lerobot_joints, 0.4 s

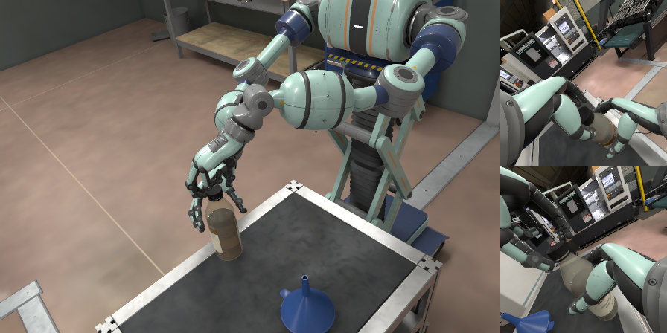R joints 70 3 -73 48 31 -21 109, 792 113 122, 30 85 -43, 94 -33 -1, 90, tips 15 -5 124, 21 100 125, 3 101 125, -13 100 122. L joints 88 16 -69 50 63 -61 17, 791 110 212, 11 -4 -99, -95 28 -12, 56, tips 16 -11 124, 23 -82 126, 6 -82 125, -10 -40 64. Torso joints 457. Camera 1110 696 772, -46 -64 -62, -74 66 -13
{"right_j1.pos": 69.7, "right_j2.pos": 2.9, "right_j3.pos": -72.6, "right_j4.pos": 48.2, "right_j5.pos": 31.5, "right_j6.pos": -21.2, "right_j7.pos": 108.9, "right_grip.pos": 94, "right_thumb_x.pos": 14.7, "right_thumb_y.pos": -4.7, "right_thumb_z.pos": 124.5, "right_index_x.pos": 20.9, "right_index_y.pos": 99.7, "right_index_z.pos": 125.2, "right_middle_x.pos": 3.5, "right_middle_y.pos": 100.9, "right_middle_z.pos": 125.4, "right_ring_x.pos": -12.6, "right_ring_y.pos": 100.3, "right_ring_z.pos": 121.8, "left_j1.pos": 87.5, "left_j2.pos": 16.1, "left_j3.pos": -68.6, "left_j4.pos": 50.1, "left_j5.pos": 62.6, "left_j6.pos": -61.2, "left_j7.pos": 16.7, "left_grip.pos": 58, "left_thumb_x.pos": 16.3, "left_thumb_y.pos": -11.2, "left_thumb_z.pos": 124.0, "left_index_x.pos": 23.2, "left_index_y.pos": -81.6, "left_index_z.pos": 125.6, "left_middle_x.pos": 5.7, "left_middle_y.pos": -81.9, "left_middle_z.pos": 125.0, "left_ring_x.pos": -9.8, "left_ring_y.pos": -40.3, "left_ring_z.pos": 63.7, "t1.pos": 457.0}

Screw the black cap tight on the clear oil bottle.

{"right_j1.pos": 69.2, "right_j2.pos": 4.5, "right_j3.pos": -72.2, "right_j4.pos": 50.6, "right_j5.pos": 31.1, "right_j6.pos": -22.0, "right_j7.pos": 109.0, "right_grip.pos": 100, "right_thumb_x.pos": 14.7, "right_thumb_y.pos": -9.6, "right_thumb_z.pos": 124.0, "right_index_x.pos": 20.9, "right_index_y.pos": 102.9, "right_index_z.pos": 125.3, "right_middle_x.pos": 4.1, "right_middle_y.pos": 103.7, "right_middle_z.pos": 125.4, "right_ring_x.pos": -12.2, "right_ring_y.pos": 104.2, "right_ring_z.pos": 121.8, "left_j1.pos": 88.0, "left_j2.pos": 15.9, "left_j3.pos": -68.5, "left_j4.pos": 49.8, "left_j5.pos": 62.8, "left_j6.pos": -61.7, "left_j7.pos": 16.6, "left_grip.pos": 62, "left_thumb_x.pos": 14.7, "left_thumb_y.pos": -8.5, "left_thumb_z.pos": 124.0, "left_index_x.pos": 24.2, "left_index_y.pos": -85.0, "left_index_z.pos": 124.6, "left_middle_x.pos": 6.8, "left_middle_y.pos": -85.0, "left_middle_z.pos": 125.0, "left_ring_x.pos": -9.8, "left_ring_y.pos": -40.6, "left_ring_z.pos": 64.8, "t1.pos": 457.0}
